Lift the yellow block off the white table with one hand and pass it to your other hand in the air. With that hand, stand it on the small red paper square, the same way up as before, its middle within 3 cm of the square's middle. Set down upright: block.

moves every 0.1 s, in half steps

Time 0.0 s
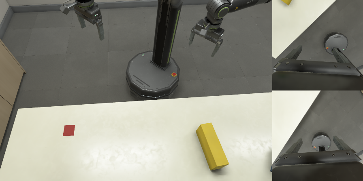C557 R450639418500600500424500565110e466611485 L575660414500600500424500565110e641595443

R500498504 L500498504500500500482
L501494490500496500500
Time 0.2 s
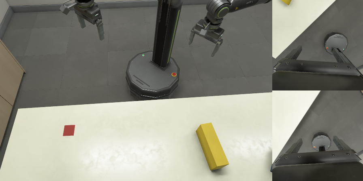C557 R450639418500600500424500565110e466611485 L574660414500600500424500565110e641596443

L504488470500490500500
L505480444500482500500
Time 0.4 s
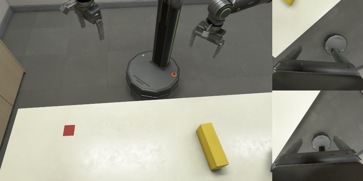C557 R450639418500600500424500565110e466611485 L575659409500600500421500561108e641594441

L508474420498474500500
L509472408498472500500
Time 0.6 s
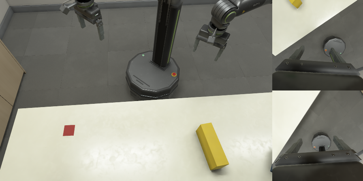C557 R450639418500600500424500565110e466611485 L576656399500600500415500552092e639591437

L510472406500470500500
L509470408500470500500
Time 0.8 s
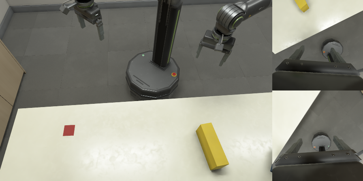C557 R450639418500600500424500565110e466611485 L577653388500600501409499542092e636592434

L509470408498470500500
L507470408498470500500
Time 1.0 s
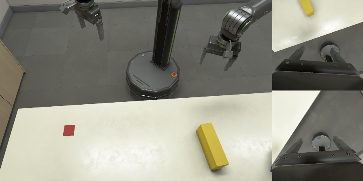C557 R450639418500600500424500565110e466611485 L578650378500600500405499531092e632594430

L507470408498470500500
L510470406498470498500
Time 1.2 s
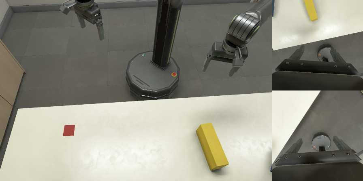C557 R450639418500600500424500565110e466611485 L579647367499600500402499520092e626597426

L510472406498470498500
L507472408498472500500
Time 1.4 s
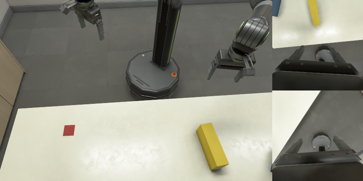C557 R450639418500600500424500565110e466611485 L580644356499600501400499509092e619599420

L507470408498470500500
L507470410498470498500
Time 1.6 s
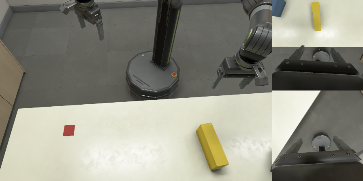C557 R450639418500600500424500565110e466611485 L581640345499600501400499497092e611599414

L507472412498472498500
L505478430498478498500
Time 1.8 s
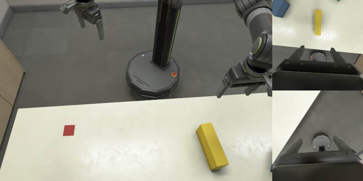C557 R450639418500600500424500565110e466611485 L581638336499600501401499487092e600597408

L503484456498486498500
L502490480496492498500
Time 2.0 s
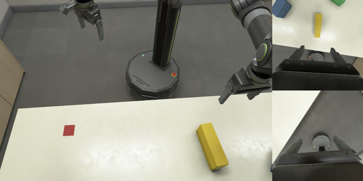C557 R450639418500600500424500565110e466611485 L582637331499600501402499483092e593593404

hold
hold
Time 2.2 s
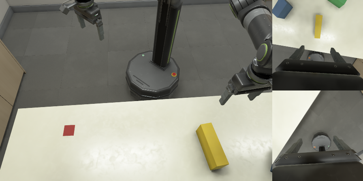C557 R450639418500600500424500565110e466611485 L582637331500600500402500482092e592593404

hold
L500496504500500500500
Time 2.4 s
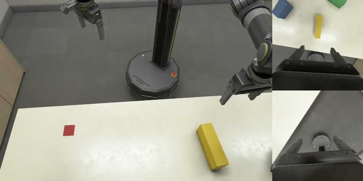C557 R450639418500600500424500565110e466611485 L582636331500600500402500482092e592593404

hold
R500500504 L499498506
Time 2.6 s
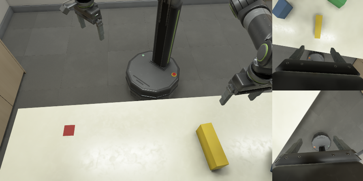C557 R450639418500600500424500565110e466611485 L582636331500600500402500482092e592592404

R501504504 L501504506
R501512506e497508496 L501510506e489510495
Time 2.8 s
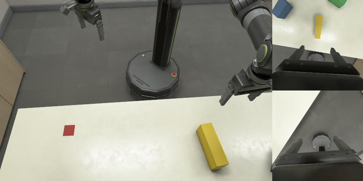C557 R450640418500600500424500565110e466612485 L582637331500600500402500482092e592593404

R501520506e495518495 L499520506e489522495
R500530504e495526495 L499530506e489530495
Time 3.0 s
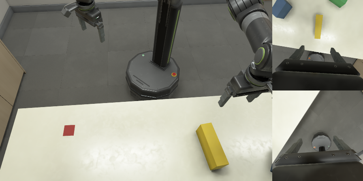C557 R450643418500600500424500565110e466615485 L582640331500600500402500482092e592596404

R500538502e497530496 L499536506e488534497
R500546504e496536498 L499544506e488540497
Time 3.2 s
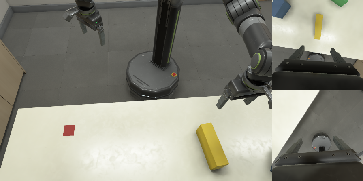C557 R450648418500600500424500565110e466619485 L582645331500600500402500482092e592600404

R500548504e498538498 L499548506e486542496
R500544504e496536498 L501542506e488540497
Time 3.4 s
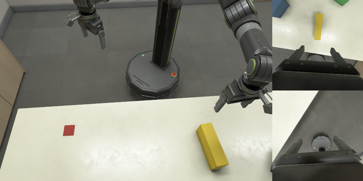C557 R450654418500600500424500565110e466624485 L582651331500600500402500482092e592605404

R501542504e496536498 L501540506e488538497
R501540504e496534498 L499538506e489538495
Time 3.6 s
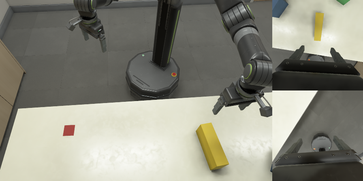C557 R450659418500600500424500565110e466628485 L582656331500600500402500482092e592609404

R500540504e496534498 L499540506e486538496
R500536504e497534496 L499536506e489536495
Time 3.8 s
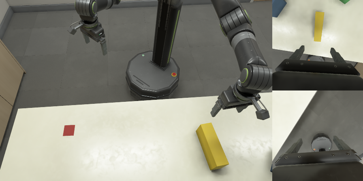C557 R450663418500600500424500565110e466633485 L582660331500600500402500482092e592614404

R500538504e497534496 L499536506e489538495
R501540504e496536498 L499538506e489538495
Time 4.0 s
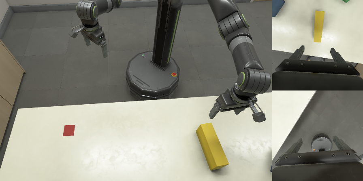C557 R450668418500600500424500565110e466637485 L582665331500600500402500482092e592619404

R501538504e496534498 L501538506e489538495
R500538504e496534498 L501538506e488538497
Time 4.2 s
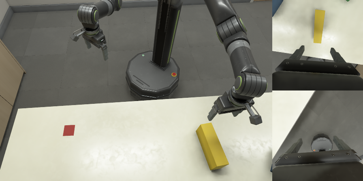C557 R450672418500600500424500565110e466642485 L582669331500600500402500482092e592623404

R500538504e496534498 L499536506e489538495
R500540504e496536498 L500538504e489538495
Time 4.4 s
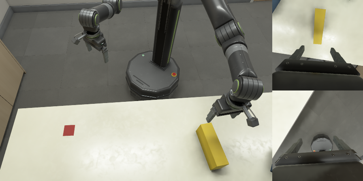C557 R450677418500600500424500565110e466646485 L582674331500600500402500482092e592628404

R500540504e496536498 L500540504e489540495
R500540504e496536498 L499540506e488540497
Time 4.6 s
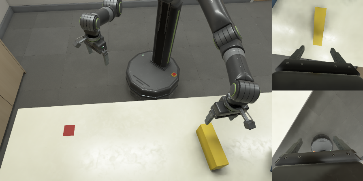C557 R450681418500600500424500565110e466651485 L582679331500600500402500482092e592632404

R501540504e496536498 L499538506e488538497
R501540504e496536498 L499538506e488538497
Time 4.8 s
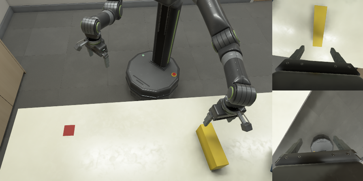C557 R450686418500600500424500565110e466656485 L582683331500600500402500482092e592637404

R500540504e496536498 L499538506e488538497
R500540504e496534498 L500538504e488538497
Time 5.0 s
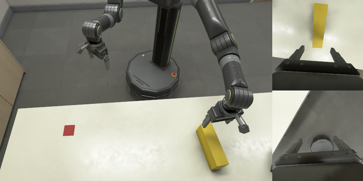C557 R450691418500600500424500565110e466660485 L582688331500600500402500482092e592642404

R500538504e496534498 L501538504e490538497
R500536504e497534496 L501536506e490538497
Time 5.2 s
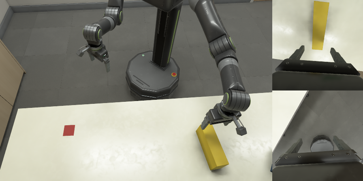C557 R450695418500600500424500565110e466665485 L582692331500600500402500482092e592646404

R500538504e496534498 L499536506e490538497
R501536504e496534498 L500534504e488536497
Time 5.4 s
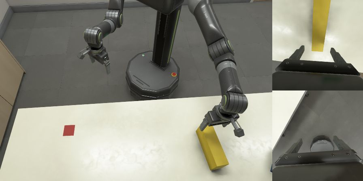C557 R450700418500600500424500565110e466669485 L582697331500600500402500482092e592651404

R501530504e497532496 L500528504e491534495
R500520502e495524493 L499520506e491528495
